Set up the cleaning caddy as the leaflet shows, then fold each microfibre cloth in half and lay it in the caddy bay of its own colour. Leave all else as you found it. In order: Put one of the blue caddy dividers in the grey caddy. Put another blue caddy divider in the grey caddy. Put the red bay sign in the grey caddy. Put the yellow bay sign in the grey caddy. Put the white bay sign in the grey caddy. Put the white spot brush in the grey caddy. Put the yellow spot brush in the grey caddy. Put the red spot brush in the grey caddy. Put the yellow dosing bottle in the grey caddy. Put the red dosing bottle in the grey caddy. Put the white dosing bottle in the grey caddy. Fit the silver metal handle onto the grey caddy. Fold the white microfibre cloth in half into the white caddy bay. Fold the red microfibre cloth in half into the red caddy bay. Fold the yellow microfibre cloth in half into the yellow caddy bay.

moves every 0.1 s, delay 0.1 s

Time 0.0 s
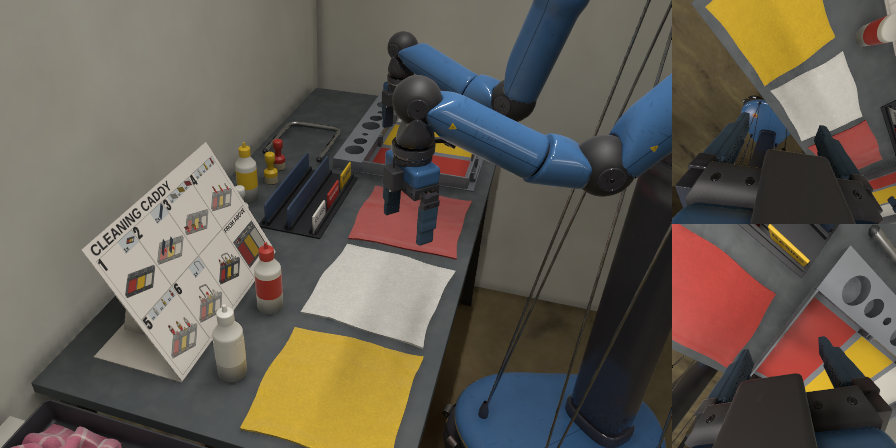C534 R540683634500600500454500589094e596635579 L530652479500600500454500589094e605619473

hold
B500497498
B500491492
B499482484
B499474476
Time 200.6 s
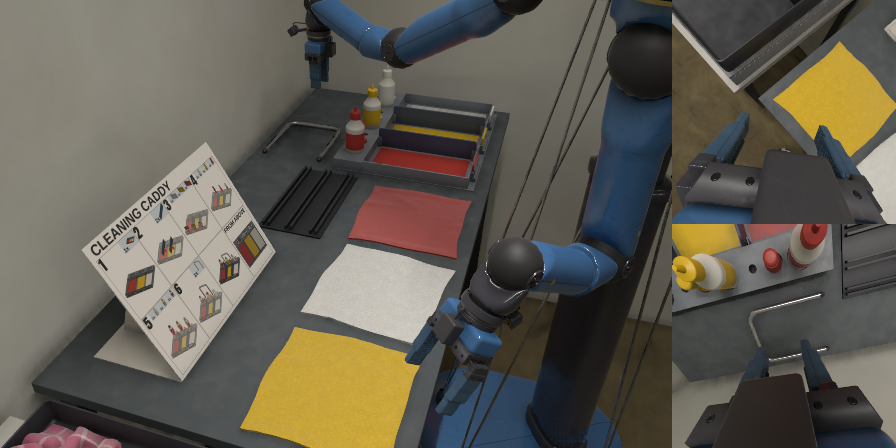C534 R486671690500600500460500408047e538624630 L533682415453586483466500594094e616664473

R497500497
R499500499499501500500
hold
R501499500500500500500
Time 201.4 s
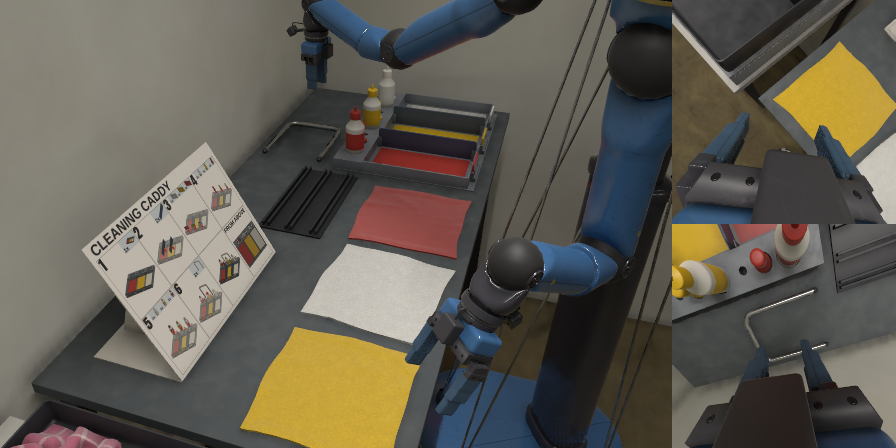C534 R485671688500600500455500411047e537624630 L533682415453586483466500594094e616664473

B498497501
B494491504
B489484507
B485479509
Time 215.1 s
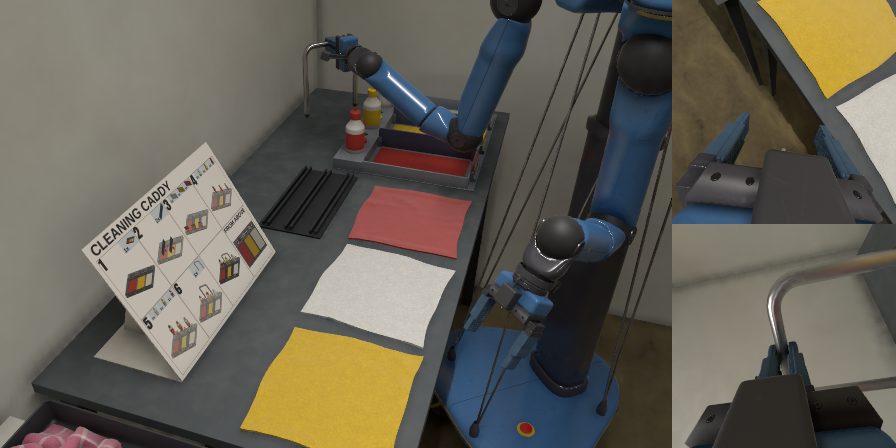C534 R494650720450501587501600499015e584680628 L566700453455586477454500589094e640682522

R508500499500487500500
R508500499500486500500
R508500498500486500500
R507499498500486500500
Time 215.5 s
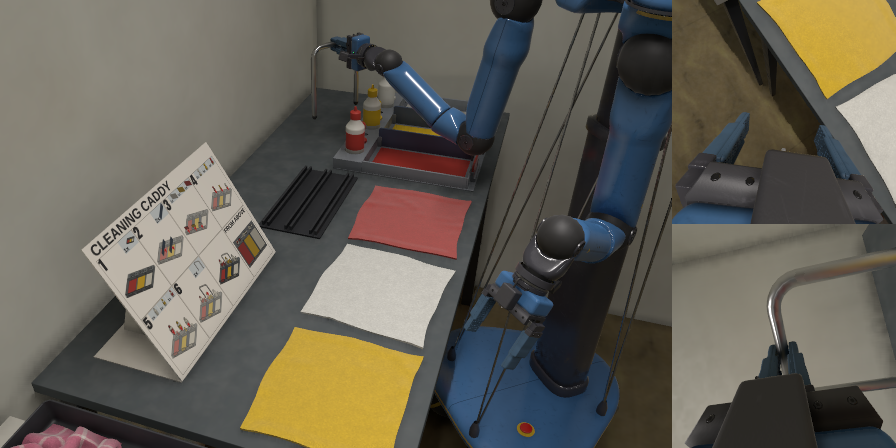C534 R497650720433501574500600499015e590681626 L566700453455586477454500589094e640682522

R507500497500486500500
R508499497500486500500
R509499496500486500500
R510499496500486500500
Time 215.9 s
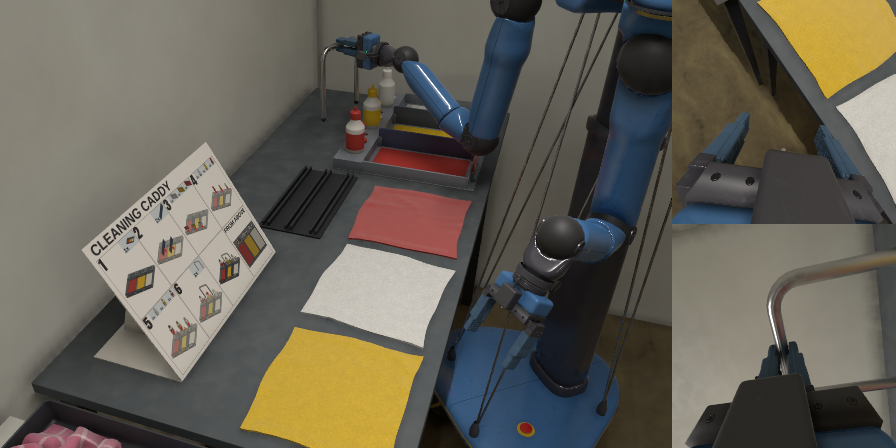C534 R501650719419501558500600499015e593682626 L566700453455586477454500589094e640682522

R511499496500486500500
R511498496501487501500
R509499496501489501500
R506500497500492500500
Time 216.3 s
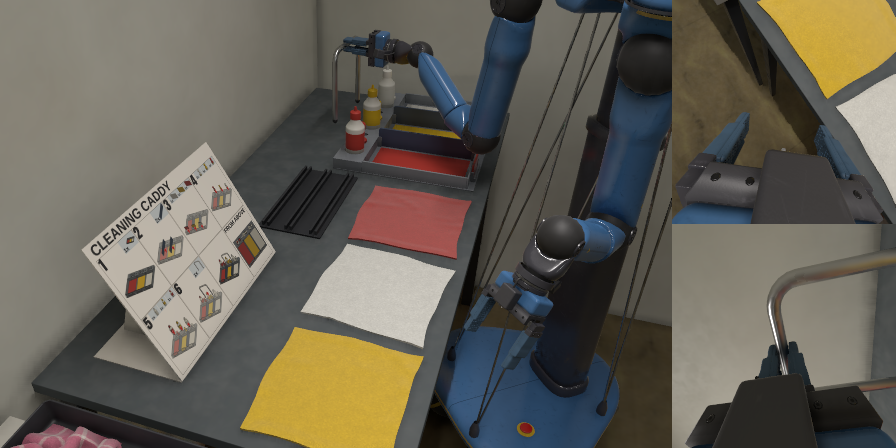C534 R506650717408500538500600500015e594681629 L566700453455586477454500589094e640682522

R504499499500495500500
R502499499
hold
hold
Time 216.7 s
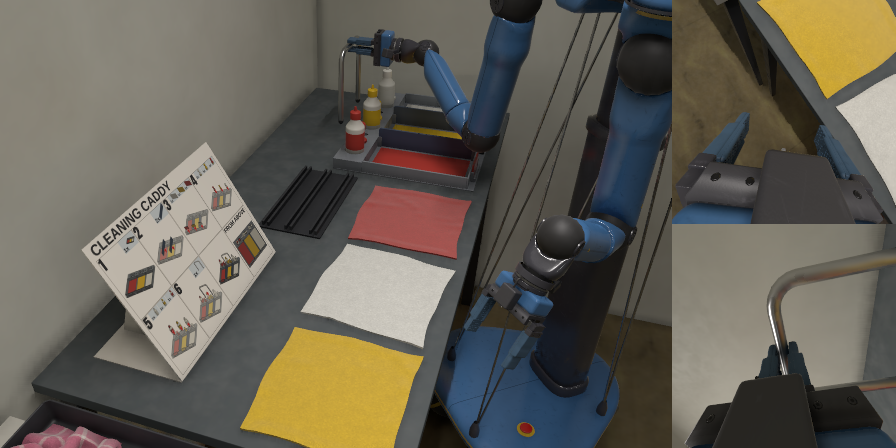C534 R508649716405500532500600500015e594681630 L566700453455586477454500589094e640682522

hold
hold
R503500499
R507500498
R511499496
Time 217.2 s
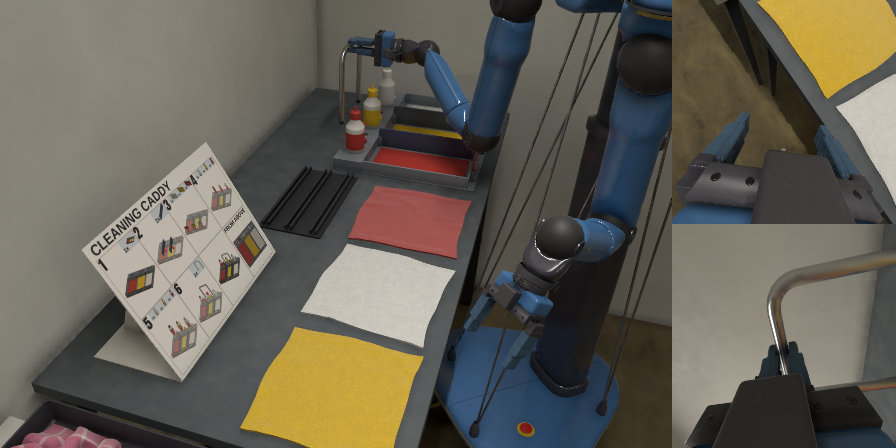C534 R509650716405500533500600500015e595681629 L566700453455586477454500589094e640682522

R514499495
R516500495
R516500495
R516500494
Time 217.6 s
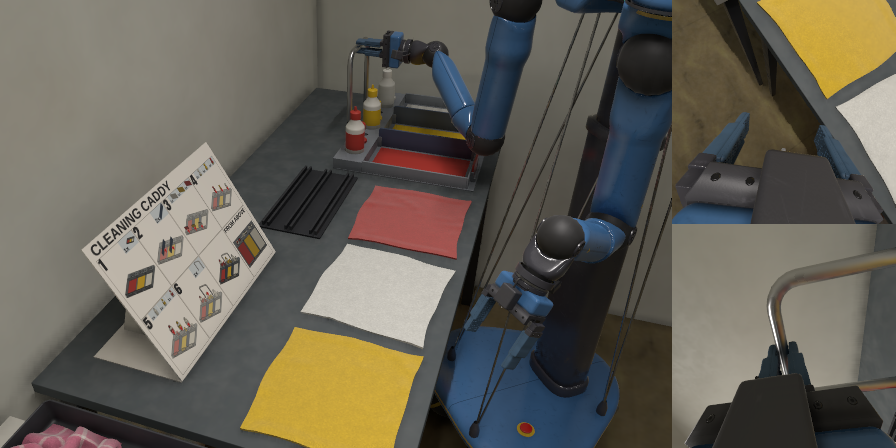C534 R516650713405500533500600500015e597682626 L566700453455586477454500589094e640682522

R517500493
R517500494
R516501494
R512503495
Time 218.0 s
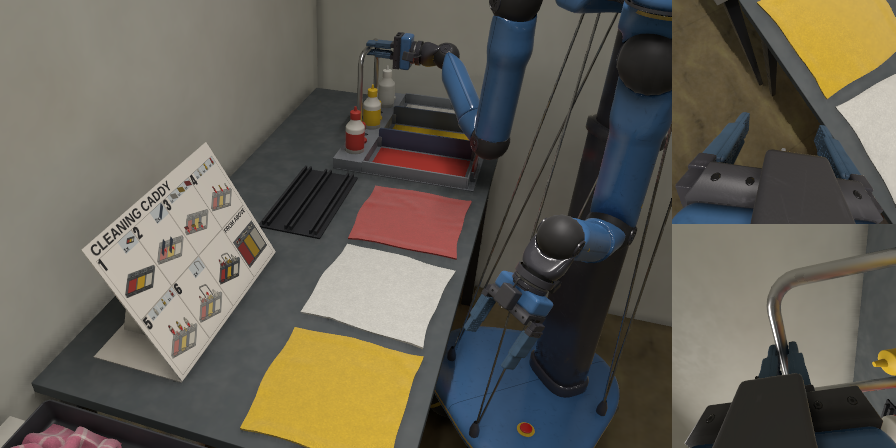C534 R523650711405500533500600500015e599682621 L566700453455586477454500589094e640682522

R508505497
R504506499
R501505500
hold
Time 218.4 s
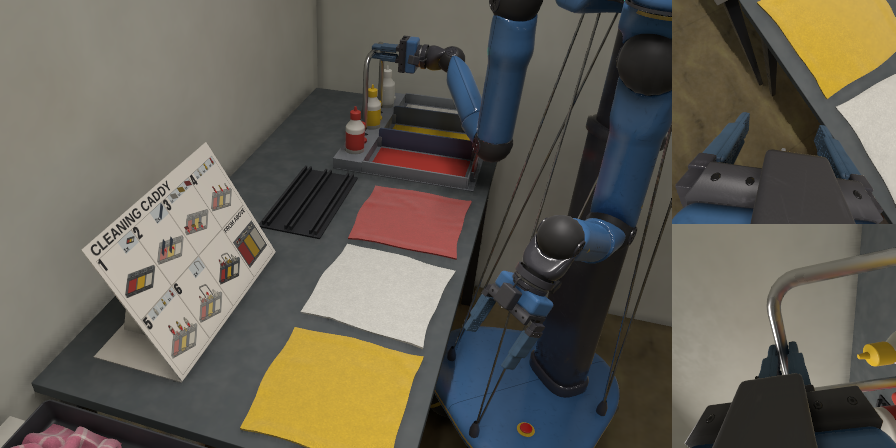C534 R525653710405500532500600500015e600682619 L566700453455586477454500589094e640682522

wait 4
R501500499
hold
R501501499
R501502499
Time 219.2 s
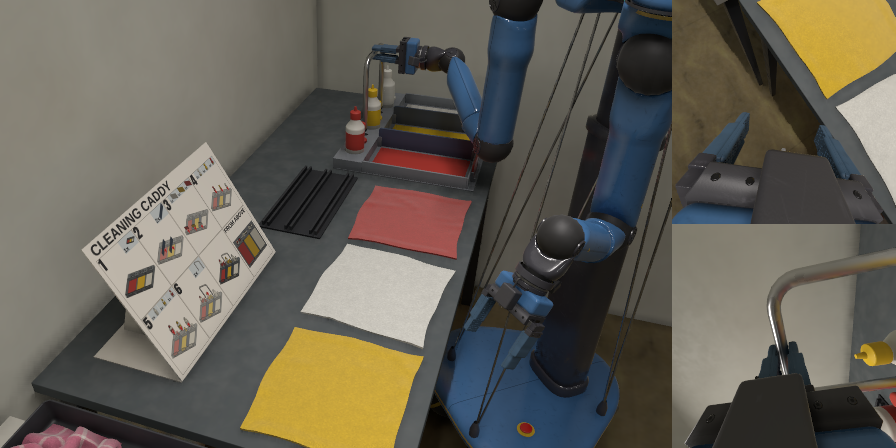C534 R526653710405500532500600500015e600682618 L566700453455586477454500589094e640682522

R501503499
R500503499
R500504500
R500504500
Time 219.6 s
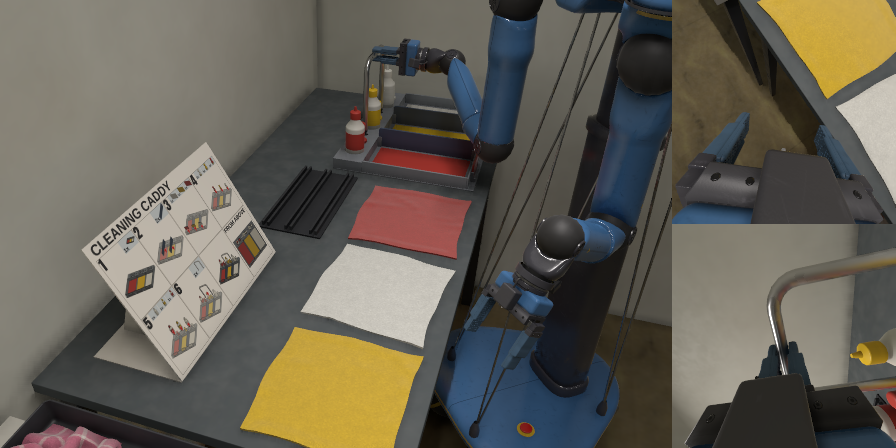C534 R526654709405500533500600500015e600682617 L566700453455586477454500589094e640682522

R500504500
R500504500
R500504500
R500504500
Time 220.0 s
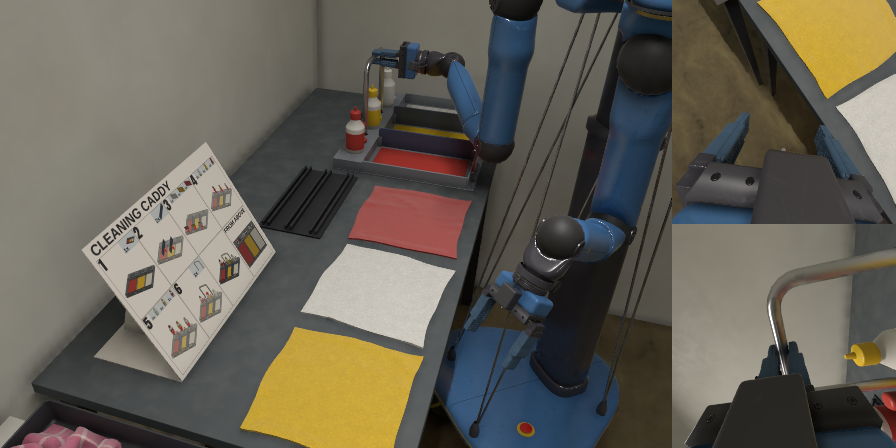C534 R526656709405500533500600500015e600682617 L566700453455586477454500589094e640682522

R500505500
R501504500499500500500
R501504499
R500504499
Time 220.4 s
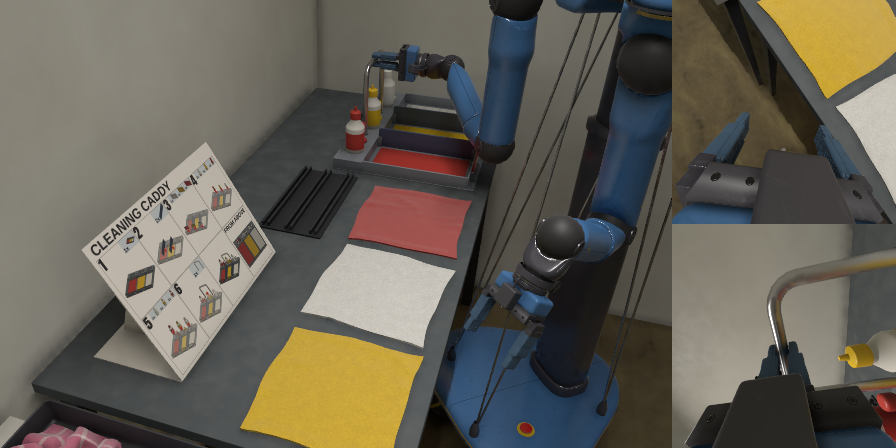C534 R526658709405500533500600500015e600682616 L566700453455586477454500589094e640682522

R500504500
R500505500
R500505500
R500504500
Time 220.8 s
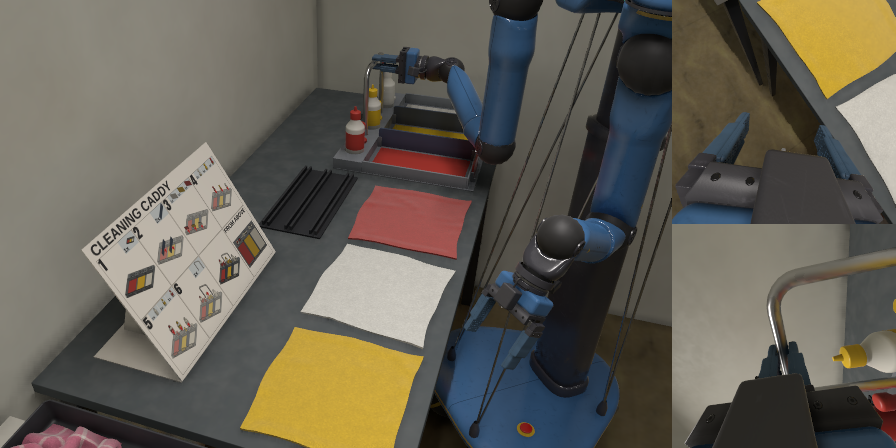C534 R526661709405500533500600500015e600682615 L566700453455586477454500589094e640682522

R500504500
R501504499
hold
R501501499
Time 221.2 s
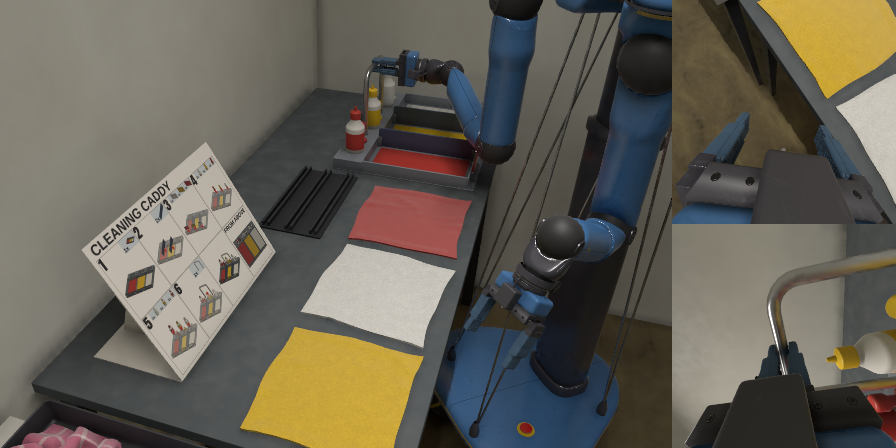C534 R526663709405500533500600500015e601682615 L566700453455586477454500589094e640682522

hold
R500501500
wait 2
R500501499
hold
R500502500
hold
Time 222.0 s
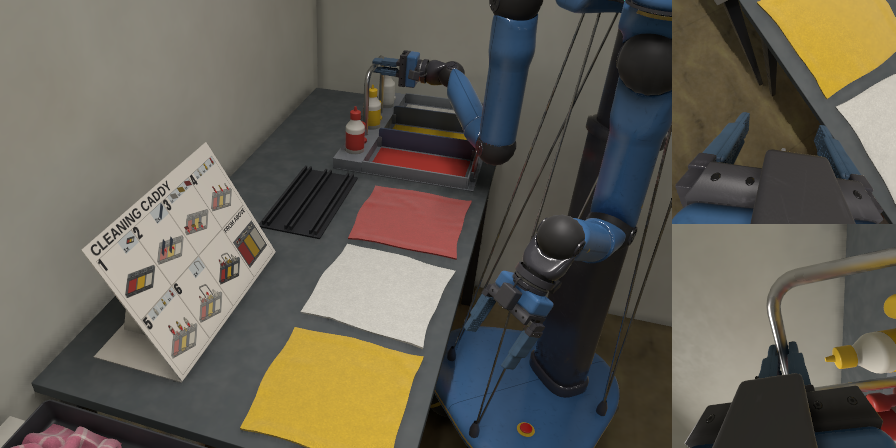C534 R526663709405500532499600500015e601682615 L566700453455586477454500589094e640682522

R499503500
R499504500
R499505500
R498506500
R498507500
hold
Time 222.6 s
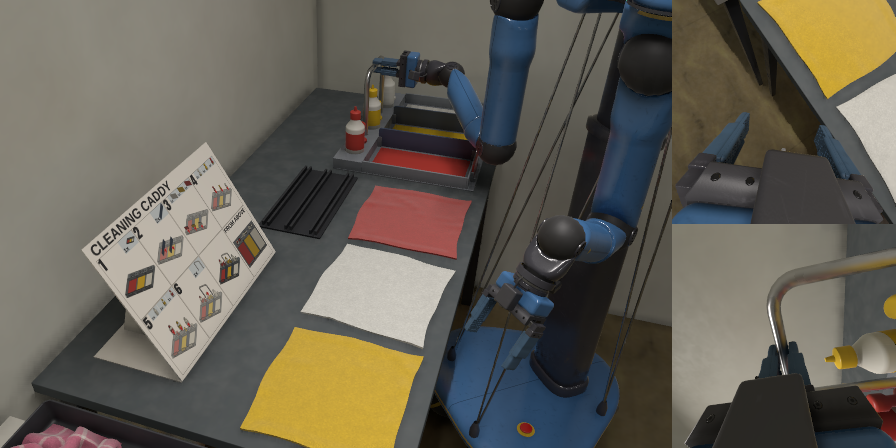C534 R526663709405499533499600500015e600682615 L566700453455586477454500589094e640682522

R499509499
hold
R499501501499500500500
R498501500499500499500
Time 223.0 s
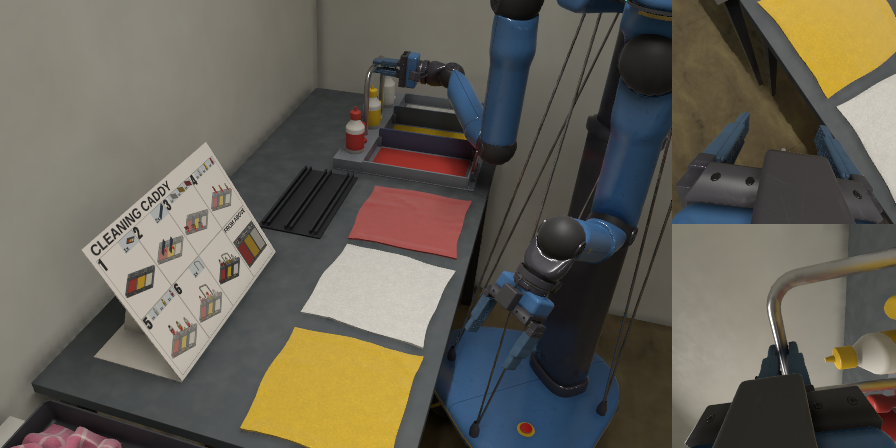C534 R526663709405498533498600501015e601682615 L566700453455586477454500589094e640682522

hold
hold
hold
hold
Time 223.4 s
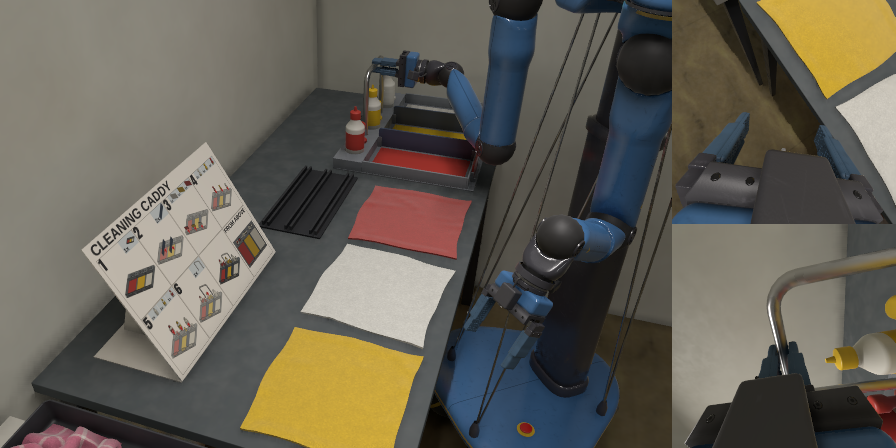C534 R526663709405499533499600500015e601682615 L566700453455586477454500589094e640682522

R499501499499500499500
hold
R500500499
R500499499
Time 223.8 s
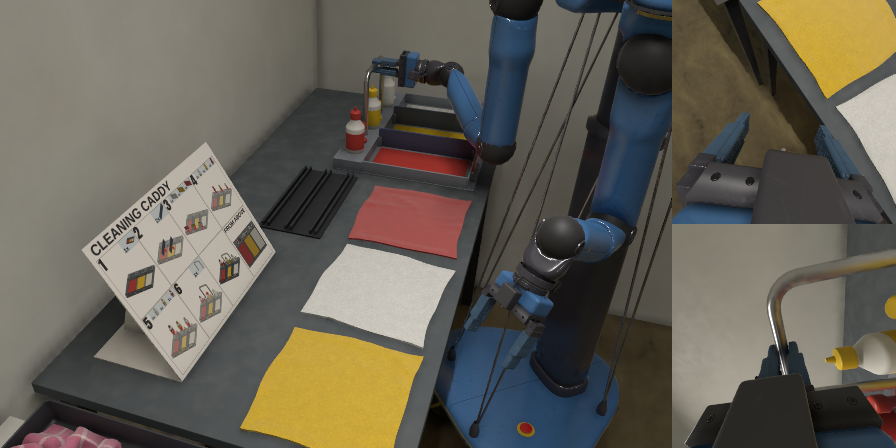C534 R526663709406499533499600500015e601682615 L566700453455586477454500589094e640682522

R500498499
hold
hold
hold
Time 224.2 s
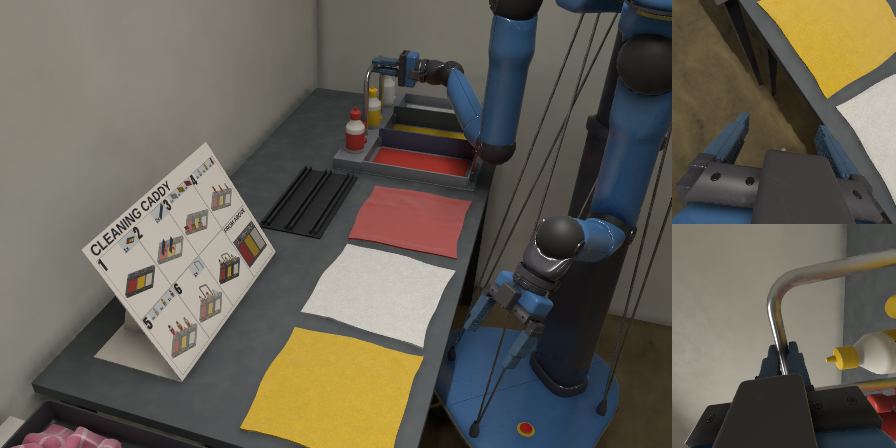C534 R526662709405500533500600500015e601682615 L566700453455586477454500589094e640682522

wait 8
R500501499
R500502499
R500502500
R500503500
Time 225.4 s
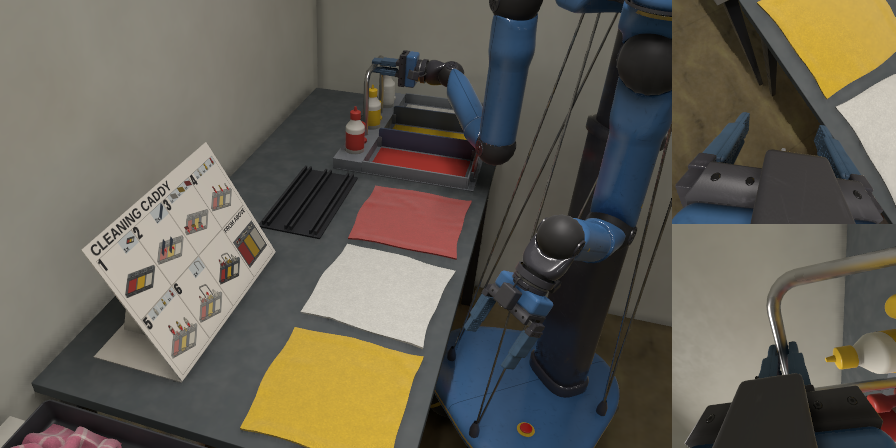C534 R526663709406500533500600500015e601682615 L566700453455586477454500589094e640682522

hold
R499504499
R499505499
R499506499
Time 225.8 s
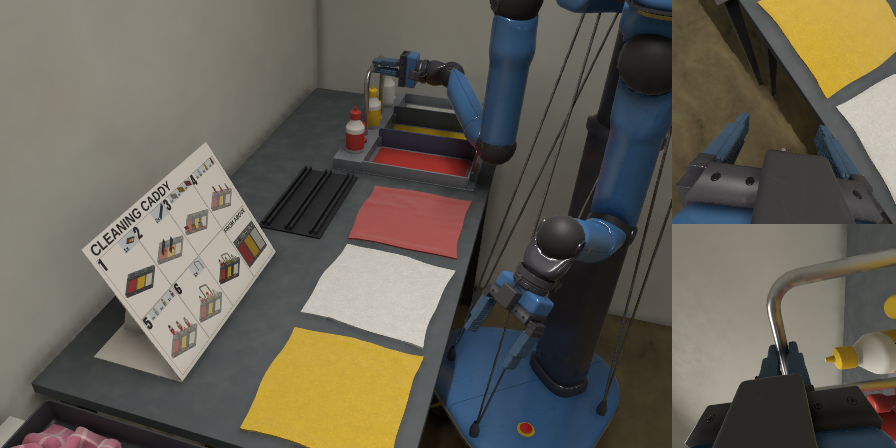C534 R526663709405499533499600500015e601682615 L566700453455586477454500589094e640682522

R499507500
R498508500
R498510500499500498500
R498511500
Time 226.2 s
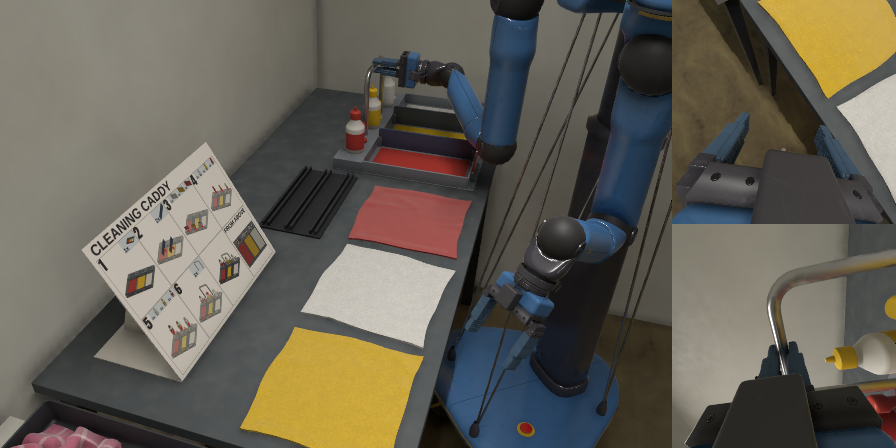C534 R526663709405498533498600500015e601682615 L566700453455586477454500589094e640682522

R498512500
R498513500
R498514500
R498515499
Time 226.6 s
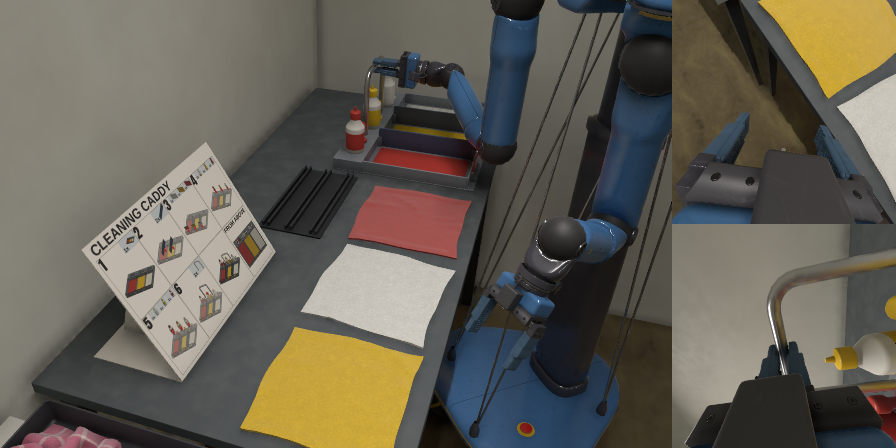C534 R526663709406497533497600501015e601682615 L566700453455586477454500589094e640682522

R498516499
R498502502499500500500
hold
hold
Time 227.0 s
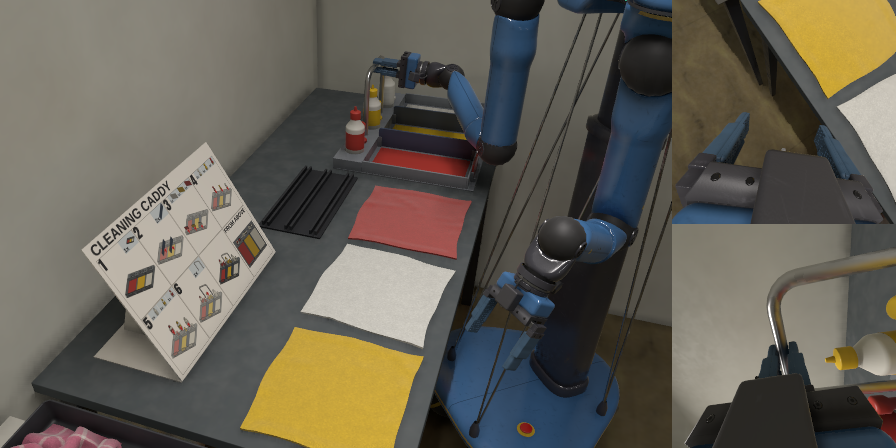C534 R526663709405497532497600501015e601682615 L566700453455586477454500589094e640682522

hold
hold
hold
R500500501499500500500
